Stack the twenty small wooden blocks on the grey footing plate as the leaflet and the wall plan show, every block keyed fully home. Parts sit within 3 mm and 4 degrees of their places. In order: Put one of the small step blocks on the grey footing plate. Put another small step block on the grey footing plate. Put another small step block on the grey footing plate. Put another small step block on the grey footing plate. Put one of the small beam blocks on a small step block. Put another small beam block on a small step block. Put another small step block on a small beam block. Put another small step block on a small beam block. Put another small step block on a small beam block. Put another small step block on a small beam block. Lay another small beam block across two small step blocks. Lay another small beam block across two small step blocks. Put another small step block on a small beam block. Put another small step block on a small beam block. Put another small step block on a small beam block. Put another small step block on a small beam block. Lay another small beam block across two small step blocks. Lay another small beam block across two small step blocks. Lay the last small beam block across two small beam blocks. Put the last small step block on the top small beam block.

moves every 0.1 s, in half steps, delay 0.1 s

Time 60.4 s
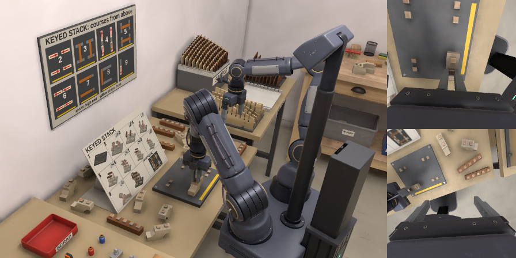C531 R556703617500600500566500575110e629626594 L520755571500600500590500457013e516638519

L501510498
L501508498
L501508498
L501508498
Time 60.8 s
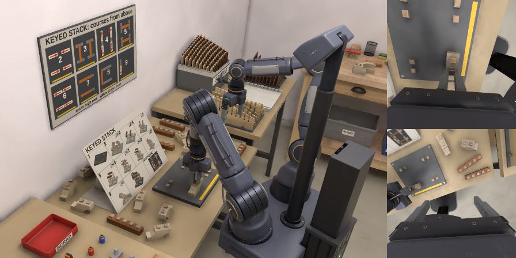C531 R556703617500600500566500575110e629626594 L520757571500600500590500457013e516639520

L501512498
L501516498
L501520498
L501524498
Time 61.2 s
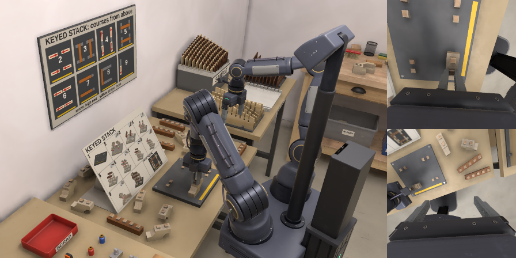C531 R557703617500600500566500575110e629626594 L520757571500600500590500457013e516639521

L500500500
hold
L501500498
hold
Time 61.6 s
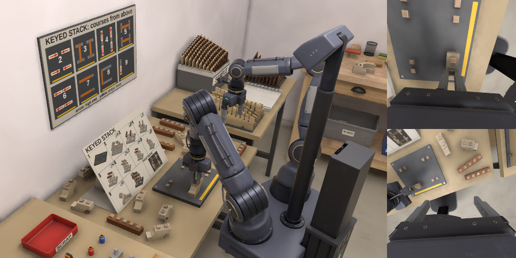C531 R556703617500600500566500575110e629626594 L520757571501600499590499457013e516640520

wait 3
L501498498
L501496496
L501494498
L501494498
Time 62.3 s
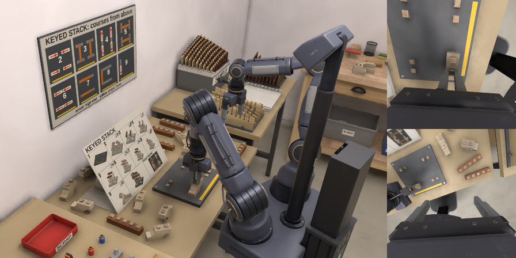C531 R556703617500600500566500575110e629626594 L520757571500600500590500457013e516639520

hold
hold
hold
L501502498
L501504498
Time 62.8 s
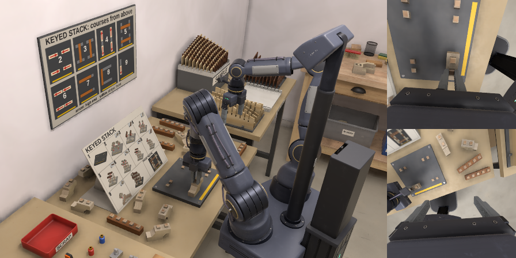C531 R556703617500600500566500575110e629626594 L520757571500600500590500457013e516639520

L501504498
L501502498
L501502498
L501504498
L501506498
L501500498
hold
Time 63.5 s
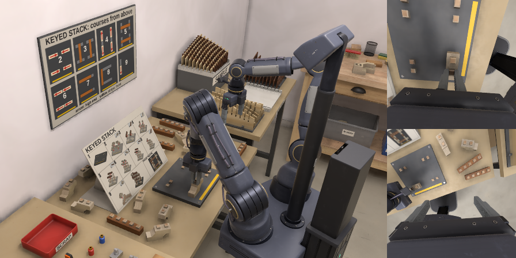C531 R556703617500600500566500575110e629626594 L520757571500600500590500457013e516639521

hold
hold
hold
hold
L501500498500500500539
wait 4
